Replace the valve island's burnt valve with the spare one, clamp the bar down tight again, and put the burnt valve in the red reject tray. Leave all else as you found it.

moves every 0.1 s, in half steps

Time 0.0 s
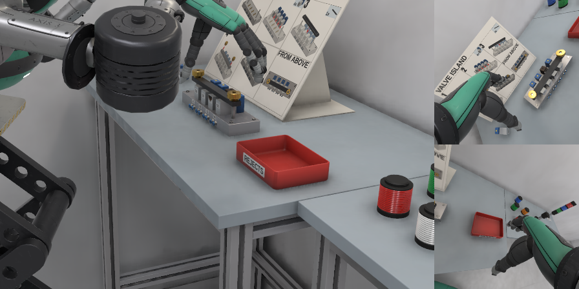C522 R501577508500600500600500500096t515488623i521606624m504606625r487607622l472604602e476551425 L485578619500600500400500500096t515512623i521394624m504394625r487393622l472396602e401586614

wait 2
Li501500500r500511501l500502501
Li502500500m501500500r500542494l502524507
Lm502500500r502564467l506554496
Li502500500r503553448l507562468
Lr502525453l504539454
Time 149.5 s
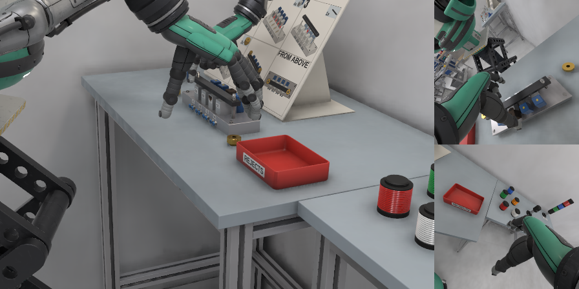C522 R496577460500600500598500517096t515488623i521606624m504606625r487607622l472604602e435543379 L499601588497600499591503542065t515508624i515400625m506456574r490460566l478461559e448534618

Lt500485501i500516501
Lt500489500i500512500
Lt500492499i500511500
Lt500489500i500512500
Lt500488500i500512500
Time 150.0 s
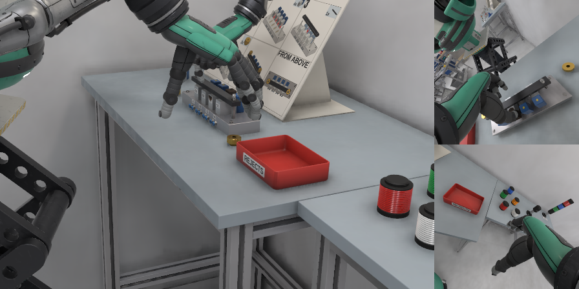C522 R496577460500600500598500517096t515488623i521606624m504606625r487607622l472604602e435543379 L499601588497600499591503542035t515489625i515422626m506456574r490460566l478461559e448534618

Lt500489500i500505500
Lt500491500i500505500
Lt500501500
Lt501496499i501511498m500500498r500500499l501500499
Lt500498500i500502500m500500501r500500501l501500500
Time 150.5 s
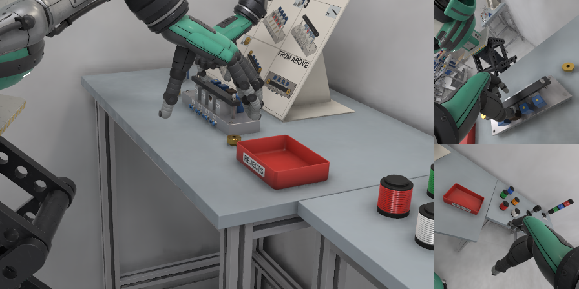C522 R496577460500600500598500517096t515488623i521606624m504606625r487607622l472604602e435543379 L499601588497600499591503542021t515480624i516432625m506457573r490460565l479461559e448534618

Lt500494499i500504499m501500500r499500500
Lt501488498i501509498m500500498r500500498l500499499
L500500500t499500500i500499500m500499500r500500501l500500501
L500504500500500498500t499501501i499495501m499500501r500500501l500500501
L500508498t499505501m500500502
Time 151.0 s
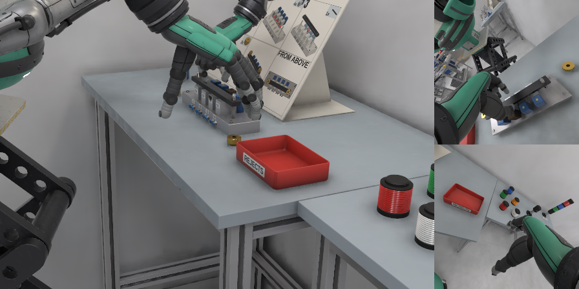C522 R496577460500600500598500517096t515488623i521606624m504606625r487607622l472604602e435543379 L499601588498600499591503542017t515476624i515431625m506456574r490460566l479461560e448534618

L500508500
L500508500
L500508500
L500510500
L500510500
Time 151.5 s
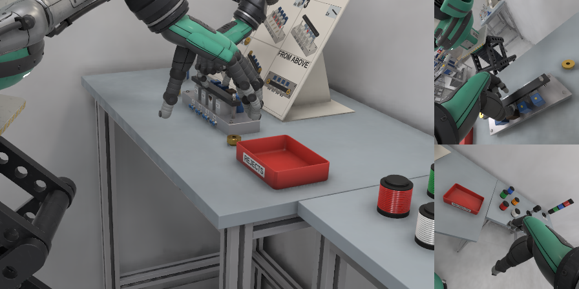C522 R496577460500600500598500517096t515488623i521606624m504606625r487607622l472604602e435543379 L499604588498600499591503542019t515477624i515429625m506456574r490460566l479461560e448535618

L498508500
L500506500
L500506500
L500504500
L500502500
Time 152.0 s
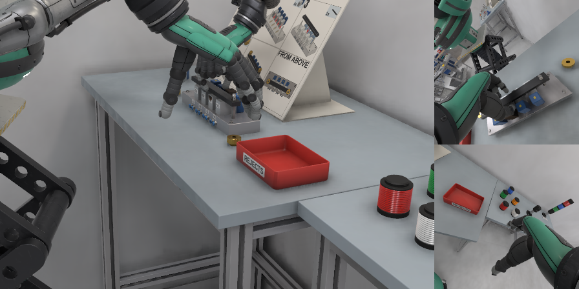C522 R496577460500600500598500517096t515488623i521606624m504606625r487607622l472604602e435543379 L499605588498600499591503542019t515477624i515429625m506456574r490460566l479461560e449536617

hold
hold
L498500500
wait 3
L500502500t500498500i500502500
L498504500t501491498i501509498m500500498r500500498l500500498
L498506500t500496500i500503500m499500500r500500499l500500499
L498506500t501490498i501510498m500500498r500500498l500500498e502496498
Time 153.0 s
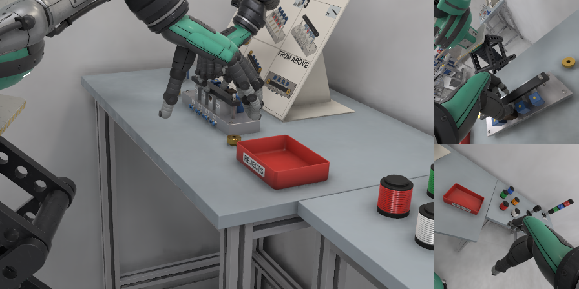C522 R496577460500600500598500517096t515488623i521606624m504606625r487607622l472604602e435543379 L498606588498600499591503542011t515471623i516435624m506456573r490460565l478461559e449536618

L500506500t500501500i500500501m500500501r500500501l501500501
Lt500504501i500497501
L500502500t499506502i499494501
Lt499501501i499501500
Lt500495500i500505500
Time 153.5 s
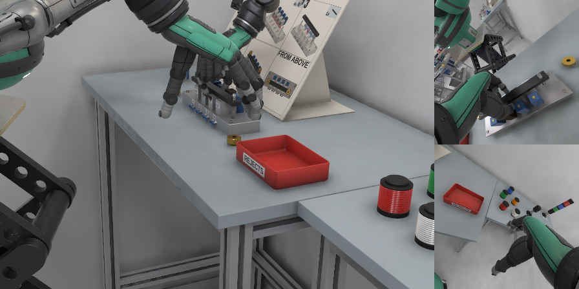C522 R496577460500600500598500517096t515488623i521606624m504606625r487607622l472604602e435543379 L498607588498600499591503542015t515474625i515432626m506456574r490460566l479461560e449536617

Lt500493500
Lt500494500i500505500
Lt500495500i500501500
Lt501495498i501506498
Lt501487495i502515495m500500497r500500497l500500498
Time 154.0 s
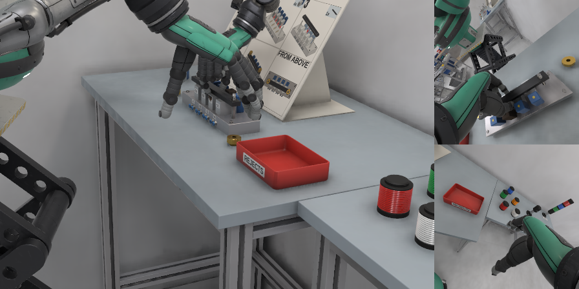C522 R496577460500600500598500517096t515488623i521606624m504606625r487607622l472604602e435543379 L498607588498600499591503542007t515469625i516437626m506456574r490460566l479461560e449536617

Lt502480492i504522491l500500497
Lt502478492i504522491m500500497r500500497l501500497
Lm500500497r500500497l501499497
Lm500500497r500500497
Lm500500497l500500498
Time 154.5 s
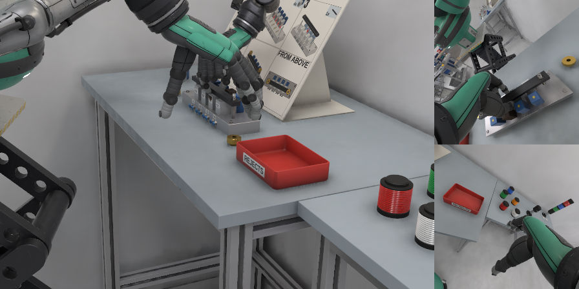C522 R496577460500600500598500517096t515488623i521606624m504606625r487607622l472604602e435543379 L498608588498600499591503542006t515468624i517439625m507456569r490460561l479460555e449536617

Li502521492m500500497r500500497l500500498
hold
L500496500t502478492m500500497r500499497l500499498
L500494500
L500492500m500500497l500499498
L498490500
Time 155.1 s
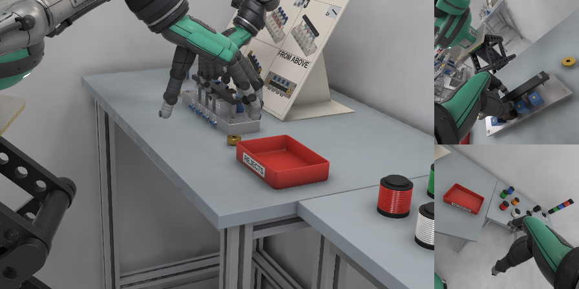C522 R496577460500600500598500517096t515488623i521606624m504606625r487607622l472604602e435543379 L498607588498600499591503542006t515468624i515439625m507456564r490459557l478459552e449535617

L498488500m500499498r500499499l500499499
L500486500
L500484500
L500484500r499499499
L500484500
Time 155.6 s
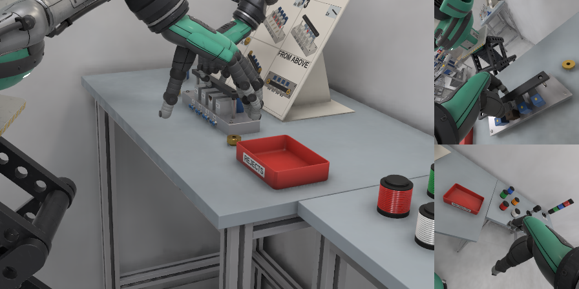C522 R496577460500600500598500517096t515488623i521606624m504606625r487607622l472604602e435543379 L498603588498600499591503542006t515468624i515439625m507455563r490458556l478458551e448535618

L500484500
L498486500
L498488500
L500492500
L500494500
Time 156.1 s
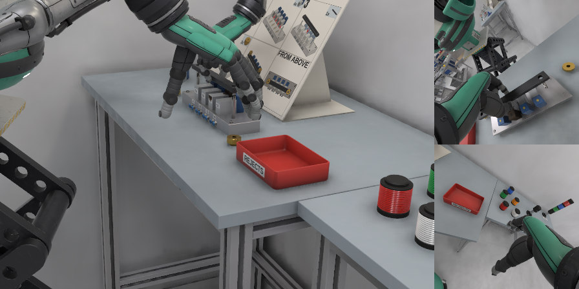C522 R496577460500600500598500517096t515488623i521606624m504606625r487607622l472604602e435543379 L498600588498600499591503542006t515468624i515439625m507455563r490458556l478458551e448534618

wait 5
L500500502
hold
hold
hold
L502494490
L506492483
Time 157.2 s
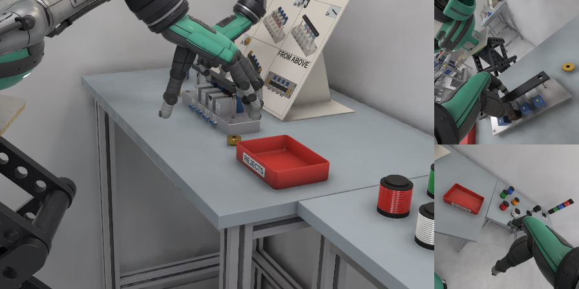C522 R496577460500600500598500517096t515488623i521606624m504606625r487607622l472604602e435543379 L499600588498600499591503542006t515468624i515439625m507455563r490458556l478458551e448534618

L507488477
L509488477
L510490472e515490487
L511496468e520492484
L513498462e520492482
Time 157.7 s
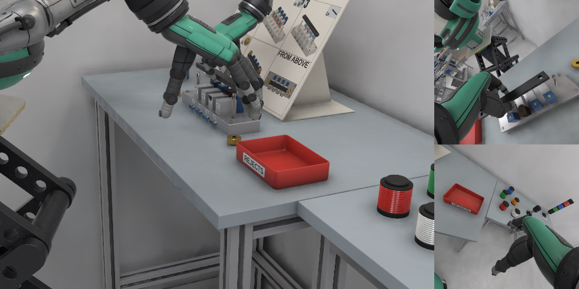C522 R496577460500600500598500517096t515488623i521606624m504606625r487607622l472604602e435543379 L501598581498600499591503542006t515468624i515439625m507455563r490458556l478458551e452532615

L515498458
L517498451
L517500444
L518500436
L522498431
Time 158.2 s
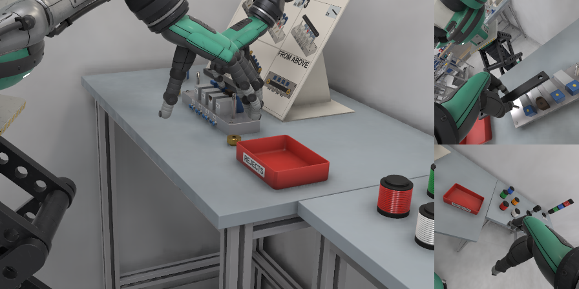C522 R496577460500600500598500517096t515488623i521606624m504606625r487607622l472604602e435543379 L506598567497600499591503542006t515468624i515439625m507455563r490458556l478458551e459532608

L521498425e536496457
L521498423e537498453
L524498421e536500449
L524500421e537504445
L524502421e533504442
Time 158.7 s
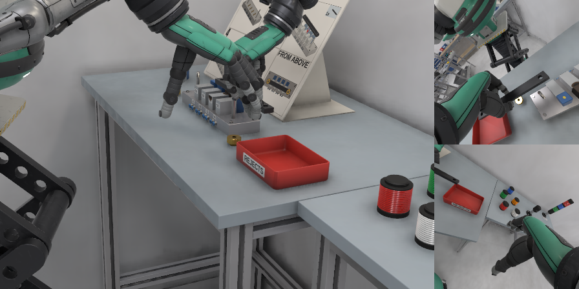C522 R496577460500600500598500517096t515488623i521606624m504606625r487607622l472604602e435543379 L512598547497600499591503542006t515468624i515439625m507455563r490458556l478458551e469532595

L524504421e532508440
L523504425e528508439
L520510429e526512438
L519512435e521514441
L515516440e519518443
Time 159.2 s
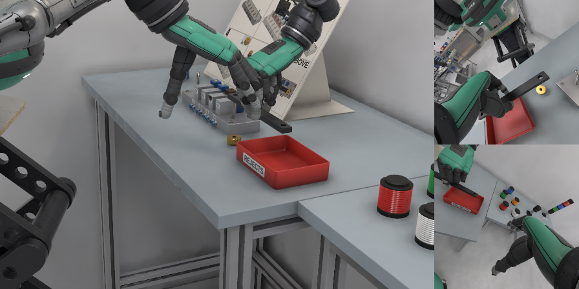C522 R496577460500600500598500517096t515488623i521606624m504606625r487607622l472604602e435544379 L518601528497600499591503542006t515468624i515439625m507455563r490458556l478458551e477536579

L515518450e514516448
L513520458
L511520468
L510518474
L509518479
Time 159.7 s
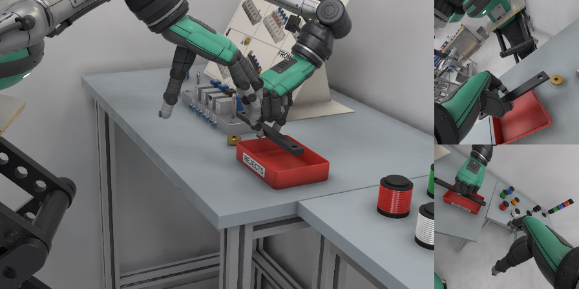C522 R496577460500600500598500517096t515488623i521606624m504606625r487607622l472604602e435543379 L522606517497600499591503542006t515468624i515439625m507455563r490458556l478458551e479540567

L506520483
L505520487
L505520489
L504514493
L500510498
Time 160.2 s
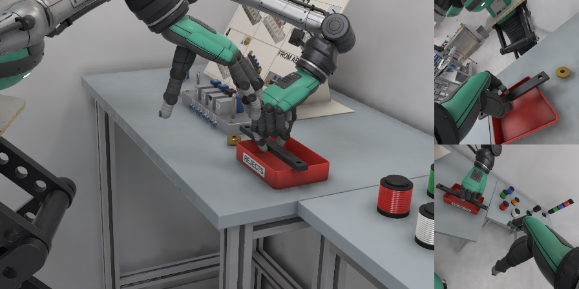C522 R496577460500600500598500517096t515488623i521606624m504606625r487607622l472604602e435543379 L523611514497600499591503542006t515468624i515439625m507455563r490458556l478458551e480544561

L500508500
L500506500
L500504500
hold
hold
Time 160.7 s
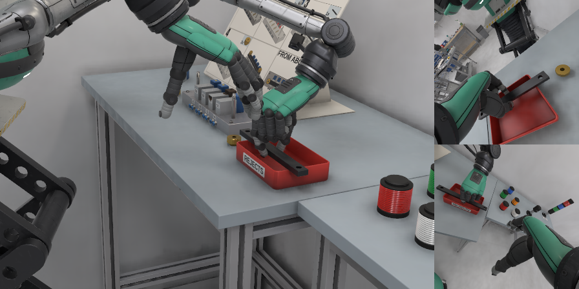C522 R496577460500600500598500517096t515488623i521606624m504606625r487607622l472604602e435543379 L524613514498600499591503542006t515468624i515439625m507455563r490458556l478458551e480545561

hold
hold
L500500500
L500502500
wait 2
Lt501489497i502511497
Lt500499500i500501500
Lt500501500i500499500
Lt500502500i500499500
Lt500502500i500498500
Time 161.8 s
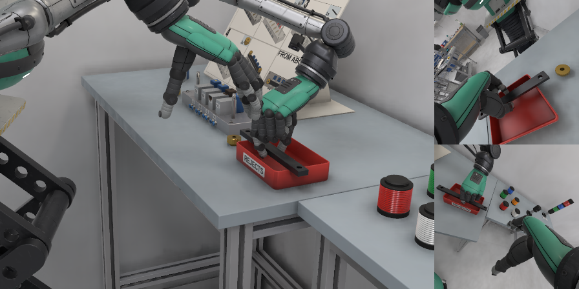C522 R496577460500600500598500517096t515488623i521606624m504606625r487607622l472604602e435543379 L524613514498600499591503542010t515470624i515437626m507455563r490458556l478458551e480546560

Lt500502500i500498500
Lt500503500i499497500
Lm500500502r500501502l500501501
Li500498500m500503504r501503503l500501504
Lm500501507r500501506l500501503
Lm500500504r500501504l501501505
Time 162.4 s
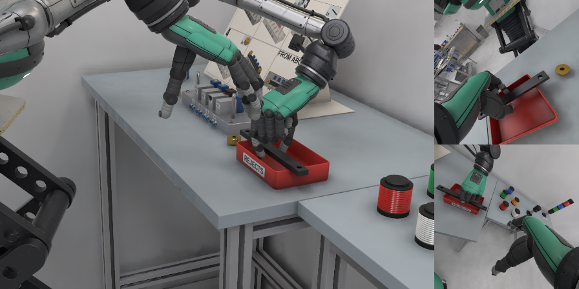C522 R496577460500600500598500517096t515488623i521606624m504606625r487607622l472604602e435543379 L524613514498600499591503542013t515473624i515433626m507457567r490460559l478460554e480546560

Lm500500503r500500503
Lm500500502r500500502l500500503
Lr500500502l500500502
Lm500500502r500500502
L498496500m500500502r500500502
L498490500m499500502r500500502l501500501
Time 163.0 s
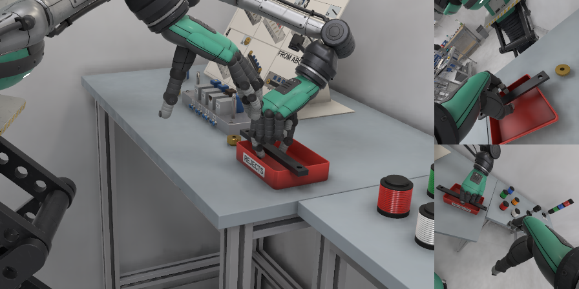C522 R496577460500600500598500517096t515488623i521606624m504606625r487607622l472604602e435543379 L523613514498600499591503542014t515473624i515433626m507457571r490460564l478460558e480545561

L500480500m499500502
L500472500m500500502l500501501
L499470504t501506500i500495500l500501501
L498474510t501511500i500489500m500499502e499476514
L497476516t500516500i499484500e500478520
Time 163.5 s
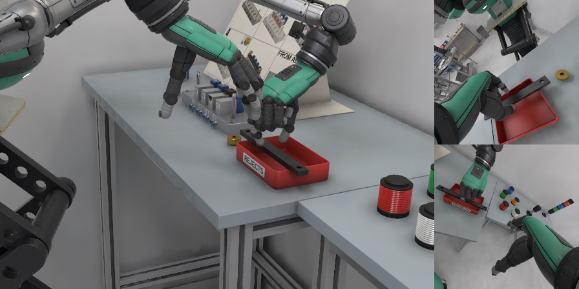C522 R496577460500600500598500517096t515488623i521606624m504606625r487607622l472604602e435543379 L523607515498600499591503542021t515478624i515428626m507457574r490460566l479461560e480542563

L496476518t500518500i500482500e497482524
L493476523t500515500i500485500
L492476527
L490480537
L486482544500500498500
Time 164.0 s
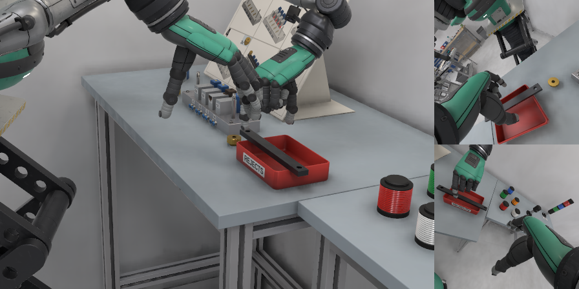C522 R496577460500600500598500517096t515488623i521606624m504606625r487607622l472604602e435543379 L522601521498600499591502542051t515498624i515408626m506456575r490460566l479461560e479537571

L484486554
L481488565e483482560
L479490577e477482565
L477492585e473486568
L476496589e468494569
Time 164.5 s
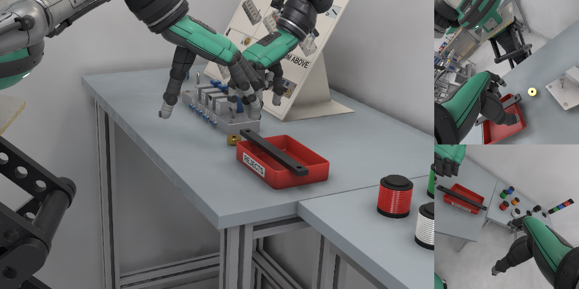C522 R496577460500600500598500517096t515488623i521606624m504606625r487607622l472604602e435543379 L516598539499600499591501542051t515498624i515408626m506456575r490460566l479461560e473533588

L476494591e465494566
L474498590e462492561
L476498589502500500500
L477500583
L479502577
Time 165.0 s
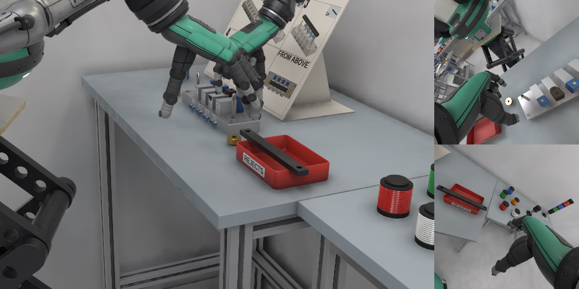C522 R496577460500600500598500517096t515488623i521606624m504606625r487607622l472604602e435543379 L510598562500600499591501542051t515498624i515408626m506456575r490460566l479461560e462532604

L480504571
L482502564e468498532
L482506553e474498525
L484508544e479502520
L486514536e482506516
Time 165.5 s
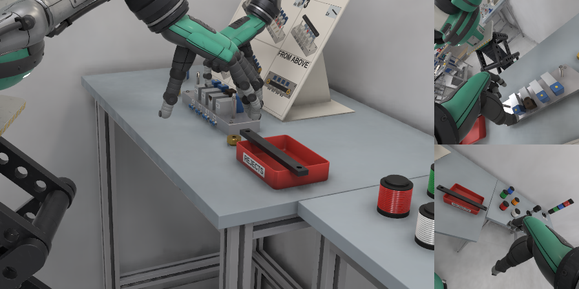C522 R496577460500600500598500517096t515488623i521606624m504606625r487607622l472604602e435543379 L505599578499600499591501542051t515498624i515408626m506456575r490460566l479461560e455532612

L489516530e485506513
L492516525500500498500e487506511
L493514523e490504510
L493514515
L496516507
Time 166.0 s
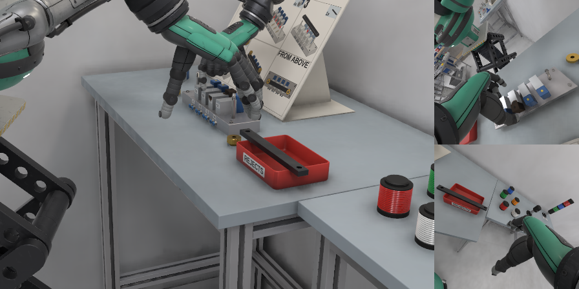C522 R496577460500600500598500517096t515488623i521606624m504606625r487607622l472604602e435544379 L502603584500600499591500542051t515498624i515408626m506456575r490460566l479461560e451534615

L500516502
L500512500
L500508500
L498506500
hold
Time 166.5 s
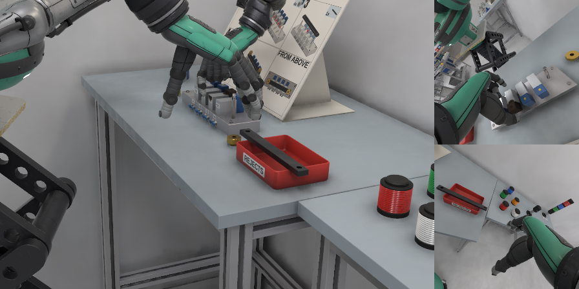C522 R496577460500600500598500517096t515488623i521606624m504606625r487607622l472604602e435544379 L502606585500600499591500542051t515498624i515408626m506456575r490460566l479461560e452535615

L500500500
hold
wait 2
L500506500t500497500i500503500
L502514500t500493500i500505500m500500499l500500499
L502516500t500498500i500500499
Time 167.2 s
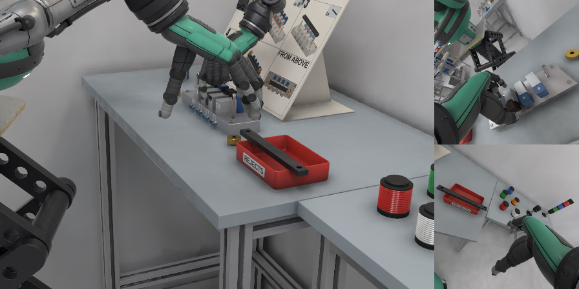C522 R496577460500600500598500517096t515488623i521606624m504606625r487607622l472604602e435544379 L503608585500600499591500542045t515494624i515412626m506456574r490460566l478461560e452536615

L502514500t500496500i500502500
L500510500t500501500i500499500l501500500
L500506500t500501500i500501500m500500501
L500502500
hold
Lt500497500i500503500
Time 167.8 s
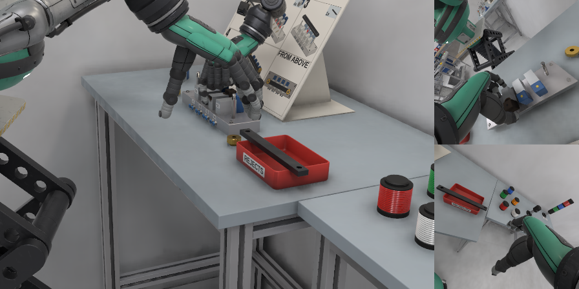C522 R496577460500600500598500517096t515488623i521606624m504606625r487607622l472604602e435544379 L503610585500600499591500542046t515495624i515412625m506456575r490460566l479461559e453537614

Lt500495500i500505500
Li500505500
Lt500496500i500505500
Lt500496500i500505500
Lt500496500i500505500
Li499500500
Lt500497500i500504500m500500499
L500500500t500487499i501514499m500500497r500499498l500499498
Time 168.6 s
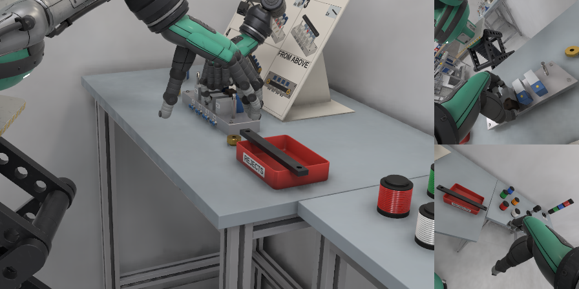C522 R496577460500600500598500517096t515488623i521606624m504606625r487607622l472604602e435544379 L503610585500600499591500542036t515488624i515418625m506456575r490460566l479461559e453537614

Lt501478497i502524496r500500497l500500497
Lt502475496i503527495m500500497
Lt502473495i503528494m500500497r500500497l501500498
Lm500500497r500500497l501499498
Lm500500497l501499498
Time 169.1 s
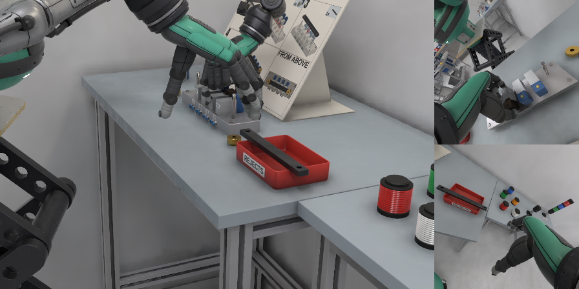C522 R496577460500600500598500517096t515488623i521606624m504606625r487607622l472604602e435544379 L503610585500600499591500542033t515486625i515420625m506456569r490460561l479460555e453537614

Lm500500497r500500497l500500498
Lm500500497l500500498
L500498500
L500496500m500500497r500499498l500499498
L500494500
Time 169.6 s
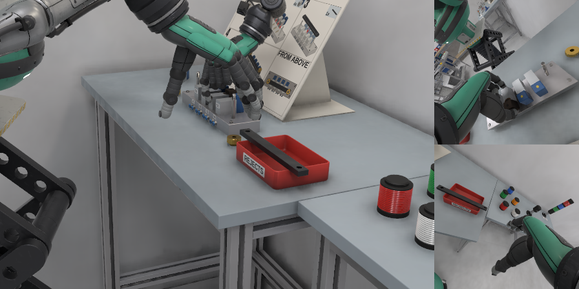C522 R496577460500600500598500517096t515488623i521606624m504606625r487607622l472604602e435544379 L503610585500600499591500542033t515486625i515420625m506456565r490460558l479460552e453537615

L500490500
L500488500m500499498r500499499l500499499
L500486500
L500484500
L500482500t501473494r499499499
